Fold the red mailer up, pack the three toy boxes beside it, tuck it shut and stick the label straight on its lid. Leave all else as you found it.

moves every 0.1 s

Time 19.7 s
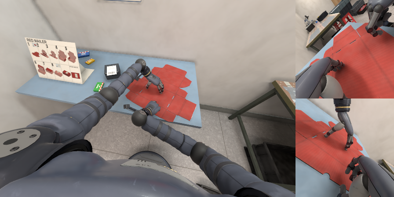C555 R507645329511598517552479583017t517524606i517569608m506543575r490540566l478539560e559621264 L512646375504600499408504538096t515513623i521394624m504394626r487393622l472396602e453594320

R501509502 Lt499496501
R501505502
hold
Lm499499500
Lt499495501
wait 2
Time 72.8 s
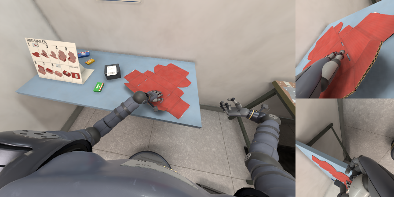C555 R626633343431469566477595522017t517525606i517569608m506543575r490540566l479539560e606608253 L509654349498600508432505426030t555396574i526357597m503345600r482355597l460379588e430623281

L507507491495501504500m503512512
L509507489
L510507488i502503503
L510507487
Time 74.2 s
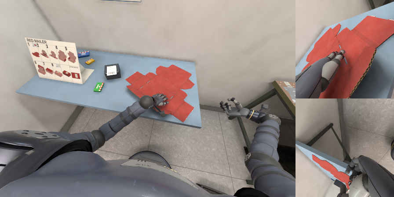C555 R626632343431469566477595522017t517525606i517569608m506543575r490540566l479539560e606608253 L517653341498600507433504426029t555396574i528357598m504346602r482355597l460379587e436626278

L502507495i500499500l500498497
L504507493m508512512
L506507492i499500500
L508507491i499500499m507512511
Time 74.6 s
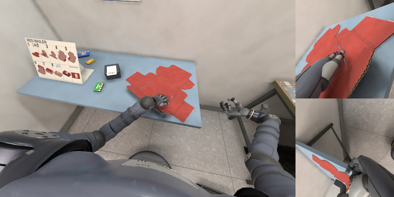C555 R626633343431469566477595522017t517525606i517569608m506543575r490540566l479539560e606608253 L519653339497600507433504426030t555396574i528357597m505346601r482355597l460379587e437626278

L509507490m506511511
L509507489i499500499
L509507488m506513512
L509507489m505512512
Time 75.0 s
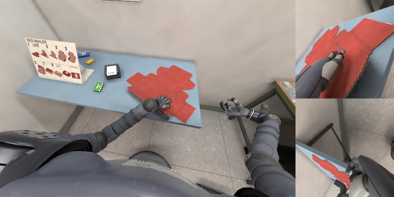C555 R626633343431469566477595522017t517525606i517569608m506543575r490540566l479539560e606608252 L522653336497600507433504426030t555396574i527357596m506345601r482355597l460379587e440627276

L509507489
L510507488m505513512
L510507489m505513512
L509507489
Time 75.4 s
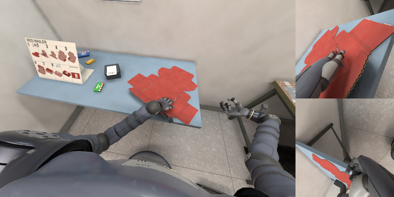C555 R626633343431469566477595522017t517525606i517569608m506543575r490540566l479539560e606608253 L526653332497600507433504426030t555396574i526357596m505346602r482355597l460379587e443627275

L509507488m505513512
L509507488
L508507489m506513512
L507508490
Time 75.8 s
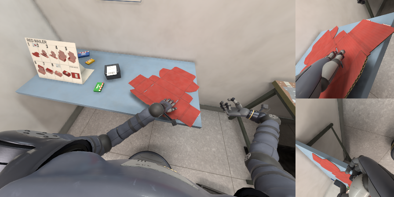C555 R626633343431469566477595522017t517525606i517569608m506543575r490540566l479539560e606608253 L530653329497600507433504426029t555396574i526357596m504347602r482355597l460379587e446628273

L506507492
L504507493m507513512
hold
L501507497
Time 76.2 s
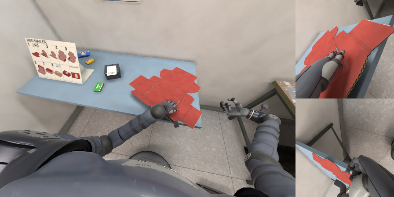C555 R626633343431469566477595522017t517525606i517569608m506543575r490540566l479539560e606608252 L532653327498600507433504426029t555396574i526357596m504347602r482355597l460379587e447628273

Lm507513513
hold
hold
Lm507513512
hold
hold
Lm508512511
hold
hold
L500507497
Lm508512511
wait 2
L502506496
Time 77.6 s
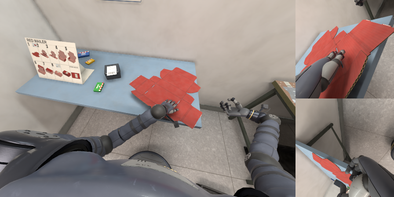C555 R626632343431469566477595522017t517525606i517569608m506543575r490540566l479539560e606608252 L532653327498600507433504426029t555396574i526357596m504347602r482355597l460378587e447628272

L504507495
L506507494
L507507492
L507507491496503504500m506511511l500498497
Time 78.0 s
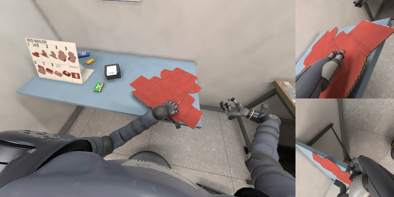C555 R626632343431469566477595522017t517525606i517569608m506543575r490540566l479539560e606608253 L534653325498600507433504426029t555396574i526357596m506347602r482355597l460378587e449628272

L508507491
L508507491m506511511l500498498
L508507492496502503500
L508507492496503503500m505511511l499498497
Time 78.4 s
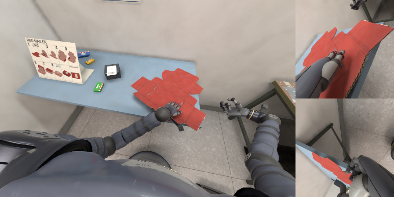C555 R626632343431469566477595522017t517525606i517569608m506543575r490540566l479539560e606608253 L537653323497600507432504427030t555396574i526357596m506346602r482355597l460377585e451628271

L508507491
L508507491m505511510
L509506491m505512511l500501501
L509506491496503504500
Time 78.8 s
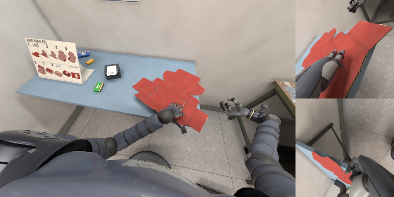C555 R626632343431469566477595522017t517525606i517569608m506543575r490540566l479539560e606608252 L541653320498600507431504428030t555396574i526357596m505346601r482355597l460376584e454628270

L508507491m505512511
L508507491m505512511
L508507491497503503500
L508507491
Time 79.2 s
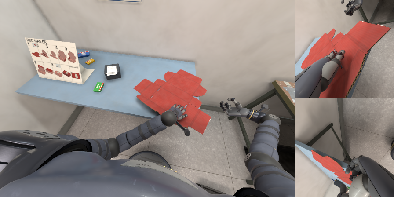C555 R626632343431469566477595522017t517525606i517569608m506543575r490540566l479539560e606608252 L545653317498600507429504429029t555396574i526357596m504347602r482355597l460377585e456628269

L508507491m506513512
L508507491
L508507491496503504500
L508507491
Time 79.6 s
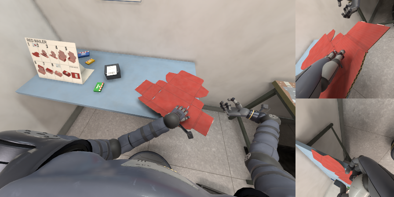C555 R626632343431469566477595522017t517525606i517569608m506543575r490540566l479539560e606608252 L548653314498600508428504430029t555396574i526357596m504347602r482355597l460377585e459628268

L507507492
L505507493m506513512
L503507495496502503500
L502507496
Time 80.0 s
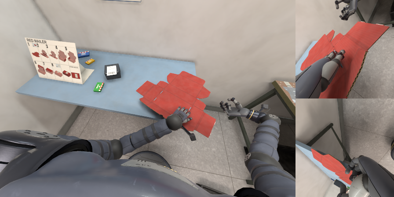C555 R626633343431469566477595522017t517525606i517569608m506543575r490540566l479539560e606608252 L550653312498600508428504431029t555396574i526357596m503347602r482355597l460377585e460628268

Lm507512512
hold
Lm508512512
Ri499501501 Lm508511511
Rt501496506i499506508m500500506r500500503
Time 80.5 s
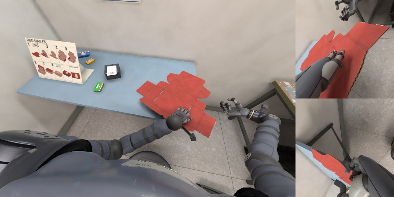C555 R626632343431469566477595522017t517525606i517570608m506543575r490540566l479539560e606608252 L550653312498600508428504431029t555396574i526357596m503347603r482355597l460377585e460628268

Rt501485515i500518516m499505524r499498516l501498508
Rt501474517i503529515m498530544r497517545l500503530 Lm508511510
Rt498470511i503529508m498552543r496550553l496530547 Lm509510510
Rt498477503m499552526r498565537l490557537
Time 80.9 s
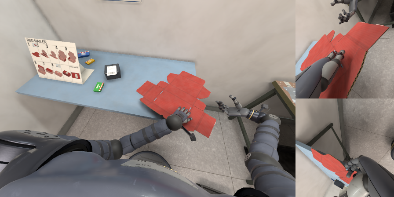C555 R626632343431469566477595522080t517496624i519602625m504580623r487568619l476551601e606608252 L550653312498600508428504431030t555396574i526357596m505346602r482355597l460377585e460628268

Rt497488499i502506499m500537507r500545513l492558515
Ri502502500m500518500r501524499l498540495
Rr500510499 Lm506512511
Rt500499500r500507499l501507496
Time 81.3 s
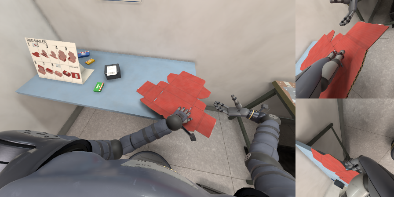C555 R626632343431469566477595522096t515488623i521606624m504606626r488605622l472603603e606608253 L550653312498600508428504431030t555396574i526357596m506346602r482355597l460377585e460628268

hold
L500507498m506511510
L499508498
L499509498m505511510
L500509498
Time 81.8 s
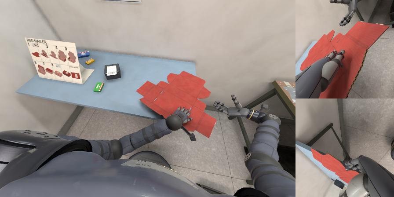C555 R626632343431469566477595522096t515488623i521606624m504606625r488607622l473602603e606608253 L550653312499600508428504431030t555396574i526357596m506346601r482355597l460377585e460628268

L500509498
L500510498m505512512
Lm505512512
L499510498
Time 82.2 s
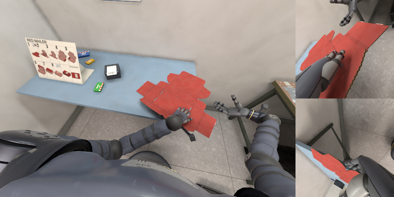C555 R626632343431469566477595522096t515488623i521606624m504606625r488607622l473602603e606608253 L551654312499600508428505431030t555396574i526357596m505346600r482355597l460377585e460628268

hold
L500510498i500501501m505513513
hold
L499511499i501501502m505514514
Lm505514514
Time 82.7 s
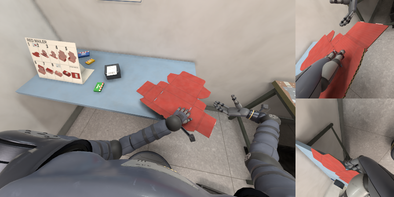C555 R626632343431469566477595522096t515488623i521606624m504606625r488607622l473602603e606608253 L551654312500600509428506431031t555396574i526356596m505345600r482355597l460377585e460628267

hold
Li501500501m505515515
hold
Lm504515515
R501503502t500508502i500494502m500493500r500493500l500494503 Li500502503
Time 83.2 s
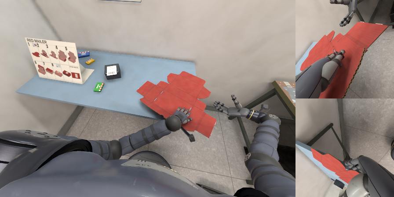C555 R626632343431469566477595522096t515488623i521606624m504606625r488607622l473602603e606608253 L551654312500600509428506431031t555396574i527356597m505345601r482355597l460377585e459628267

R501506503499501499500t500514502i500488502m500488500r500488500l500489505 Li500503503
R501510505t500514501i500488501m500489500r500489500l500489505 L499511499i500503503
R500514507498502499500t500510500i500490499m500489500r500489500l500488502 Li500502501
R500517508497503498500i500492499m500488500r500489500l500488501 Li500499499
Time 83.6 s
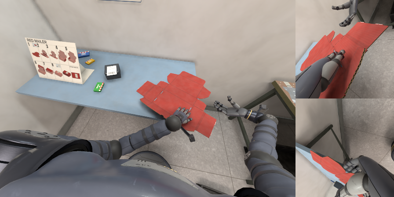C555 R626636345432471567479596521076t515502626i521592626m504594625r488594622l473588609e606608254 L551654312500600509428506431030t555396574i527357597m504346601r482355597l460377585e459628267

R499518509497503497500i500489500m500488500r500489500 Li500500499
R499517509497504498500t500501498i500487500m500488500r500489500l499497500
R497516509497504498500t500508499i500494500m500495500r500495500l500499500 L499511499
R496515509497504498500t500511500i500495500m500495500r500495500 Li500501501
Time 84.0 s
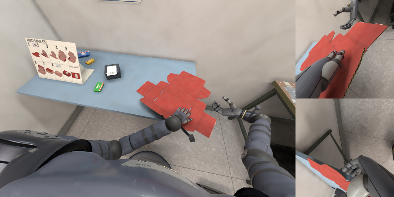C555 R625643348435476572484597518058t515506625i521579625m504580626r488581622l472580610e604608256 L551654312500600509428506431030t555396574i527357596m504345601r482355597l460377585e459628267

R495512510497503497500t500506500i500499500m500499500r500497500 Li500500501
R495510509497503497500t500506500i500493499m500495499 Li500499500m505516515
R496506509497504498500t500501500i500499500m500499500 Li500500501
R495504510498503499500t500506500i500497500m500498500 Lm506516515
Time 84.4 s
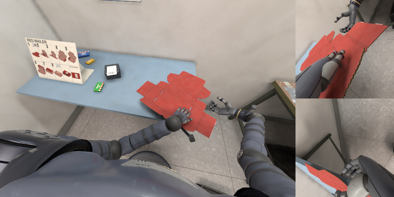C555 R623647352437481576488598515046t515515624i521575625m504576625r488578622l473579609e601610256 L551654312500600509428506431031t555396574i527356596m504346601r482355597l460377585e459628267

R493502511t501517497i500493499m500496499 Lm506517515
R492502511t500502500i500501500m500501500 Li500499499
R491501510m500501500
R490501510 Li500500499m506517516
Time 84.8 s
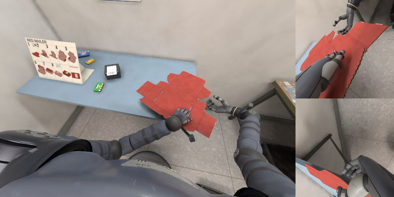C555 R619647356438482576489598514040t516521624i521575625m504576625r488578622l473579609e599611257 L551654312500600509428506431031t555396574i527355595m504346601r482355597l460377585e459628267

R488501510m500501500 Li500500499
R488500511 Li500501500m506518516
R487499512 Li500501501
R486499512 Lm506518517
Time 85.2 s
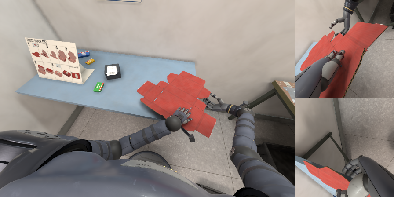C555 R614647361438482576489598514044t515517624i521577625m504577625r488578622l473579609e596612259 L551654312500600509428506431030t555396574i527356596m504346601r482355597l460377585e459628267

R486499512 Lm506518517
R488499510
R490499508 Lm506519517
R493500506
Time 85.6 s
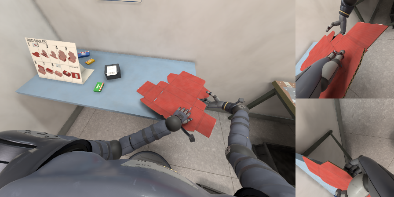C555 R608646365438482576489598514044t515517624i521577625m504577625r488578622l473579609e593613260 L551654312500600509428506431030t555396574i527356596m504346601r482355597l460377585e459628267

hold
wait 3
Lm506519517
hold
R502502501
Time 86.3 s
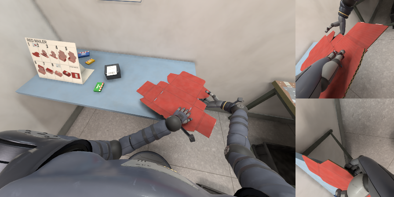C555 R607646365438482576489598514044t515517624i521577625m504577625r488578622l473579609e593613261 L551654312500600509428507431030t555396574i527357596m504346601r482355597l460377585e459628267

Lm506520517
hold
hold
R500499500
R500497500
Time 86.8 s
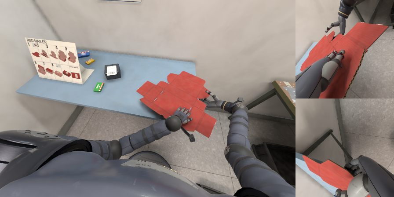C555 R607645365438482576489598514044t515517624i521577625m504577625r488578622l473579609e593613261 L551654312500600509428507431030t555396574i527357596m504347602r482355597l460377585e459628267

R500494500502500498500
R501492500504499497500
R501491500506499496500
R500490499507499495500
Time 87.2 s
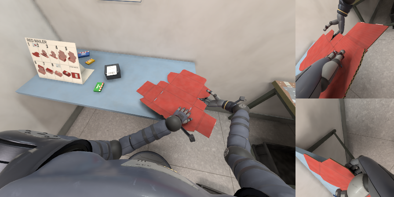C555 R607641365436480575494598521045t515517624i521577625m504578625r488578622l473579609e592614259 L551654312500600509428507431030t555396574i527357596m504347602r482355597l460377585e459628267

R499490498508499495500m500499500
R499489498508498495500
R499490498507498495500
R498490498507498495500i500498500m500498500
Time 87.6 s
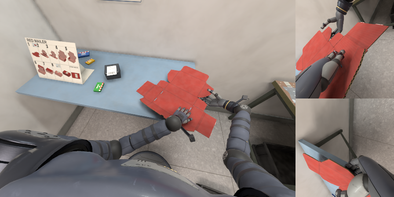C555 R606637363433477571501595531046t515517624i521578625m504578625r488578622l473579609e591616256 L551654312500600509428507431030t555396574i527357596m504347602r482355597l460377585e459628267

R498490498508499495500
R498490497508499495500r500499500
R498490497507498495500m500497500 Lm506519516
R498490497507498495500
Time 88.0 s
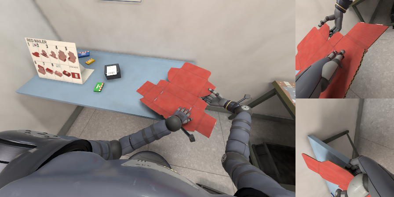C555 R605632362429475566507591542045t515517624i521577625m504578626r488578622l473579609e590618253 L551654312500600509428507431030t555396574i527357596m504347602r482355597l460377585e459628267

R497490496507499495500i500498500r499498499
R497490495507499495500m500497499
R497490496507498495500
R497492496507498495500m500497499 Lm506519517
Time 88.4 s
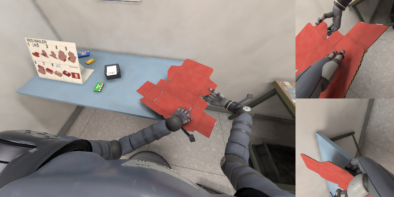C555 R603628359426474562513585551045t515517624i521576625m504577625r487578621l473579609e588620251 L551654312500600509428507431030t555396574i527357596m504347602r482355597l460377585e459628267

R497493496508498495500m500497499
R496493496508498495500
R496493496507499495500m500497499r501498500 Lm506519517
R496493495506499495500
